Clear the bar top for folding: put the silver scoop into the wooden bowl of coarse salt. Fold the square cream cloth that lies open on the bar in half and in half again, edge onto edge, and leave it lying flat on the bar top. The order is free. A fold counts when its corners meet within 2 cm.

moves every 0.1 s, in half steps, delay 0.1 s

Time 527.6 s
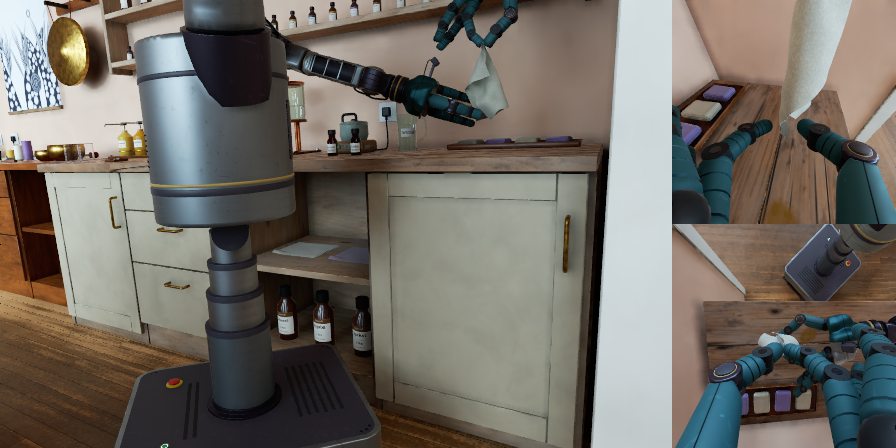C512 R612448609479596481415491551000t500484733i537624732m500510734r463639727e547369550 L608502618587536467465500406039t500537731i537336706m500469734r463336707e448432708

Lt500496500m500505500
Lt500496500m500505500
Lt500496500m500505500
Lt500496500m500505500
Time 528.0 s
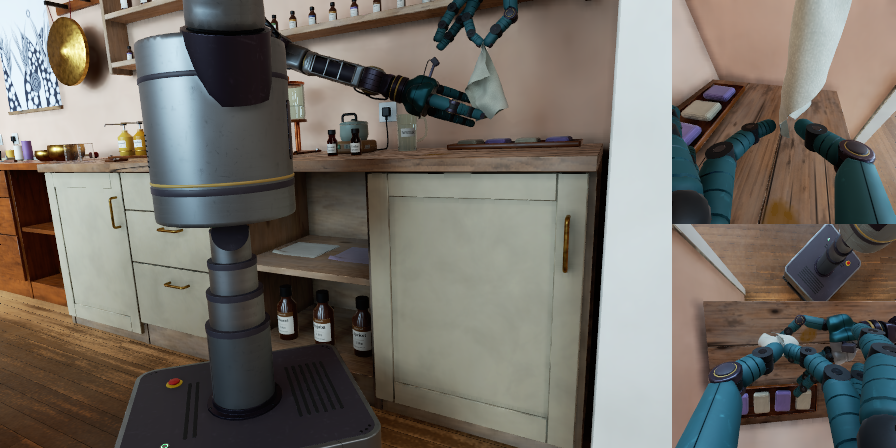C512 R612448609479596481415491551000t500484733i537624732m500510734r463639727e547369550 L608502618587536467465500406030t500532731i537336706m500474734r463336707e448432708

Lt500496500m500505500
Lt500496500m500505500
Lt500496500m500505500
Lt500496500m500505500
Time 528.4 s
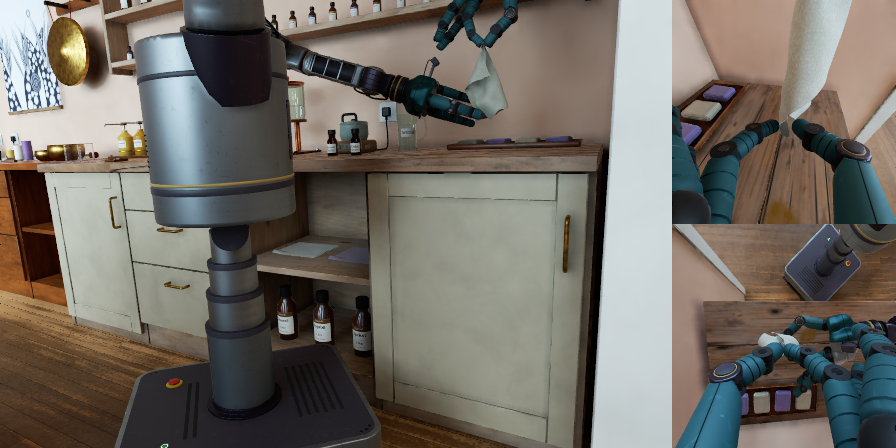C512 R612448609479596481415491551000t500484733i537624732m500510734r463639727e547369550 L608502618587536467465500406019t500528731i537336706m500480735r463336707e448432708

Lt500496500m500505500
Lt500496501m500505500
Lt500496501m500505500
Lt500496500m500505500
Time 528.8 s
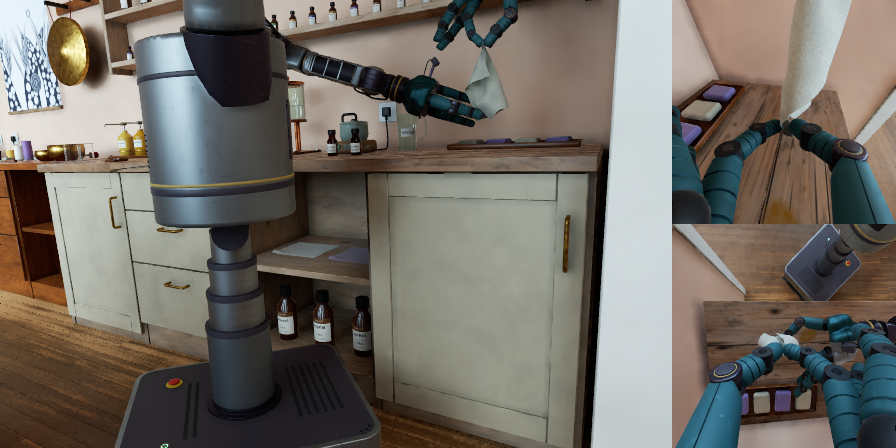C512 R612448609479596481415491551000t500484733i537624732m500510734r463639727e547369550 L608502618587536467465500406009t500523732i537336706m500486735r463336707e448432708

Lt500495500m500504500
Lt500495500m500505500
Lt500495500m500505500
Lt500495500
